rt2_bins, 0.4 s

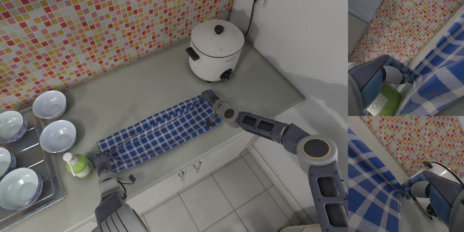R 942 -297 875, 52 0 -86, 86 0 52, 0, tips 11 41 104, 19 43 106, 3 42 106, -10 39 103. L 906 212 879, 65 -4 -76, -76 3 -65, 0, tips 13 -34 105, 19 -43 106, 4 -41 105, -11 -39 103. Camera 503 102 1759, 42 -23 -88, -49 -87 0

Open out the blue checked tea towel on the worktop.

0 128 128 128 128 128 128 255 128 128 128 128 128 128 128 128 128 128 128 128 138 127 123 129 143 130 255 128 128 128 128 128 128 128 128 128 128 128 128
